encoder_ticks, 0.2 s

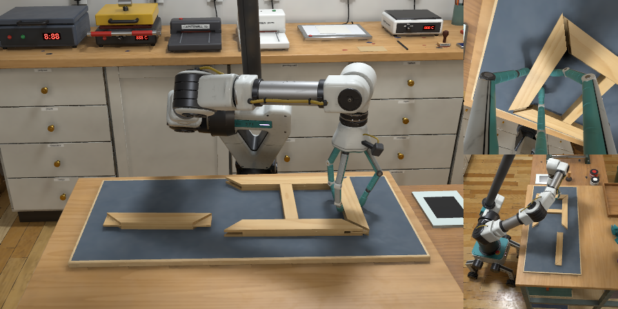R joints 146 -11 -91 67 -61 95 -19, 519 256 28, 0 0 -100, 13 -99 0, 47, tips 0 -34 199, 24 16 198, -23 15 198. Torso joints 56. Camera 1639 150 692, -89 -13 -44, -14 99 -1
3714,1924,1011,2808,1350,3129,1834,47,0,-34,199,24,16,198,-23,15,198,56

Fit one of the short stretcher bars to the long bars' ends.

3713,1927,1012,2811,1350,3130,1834,41,0,-29,199,25,13,199,-25,13,199,56
